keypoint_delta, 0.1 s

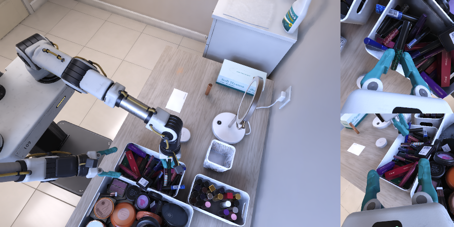R -133 697 183, 86 46 23, 26 0 -97, 72. L 53 754 196, 5 95 -32, -100 4 -4, 10. Camera 1640, 7 88 47, 100 -7 0

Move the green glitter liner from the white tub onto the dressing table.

R500500500 L499494500509499501489500500
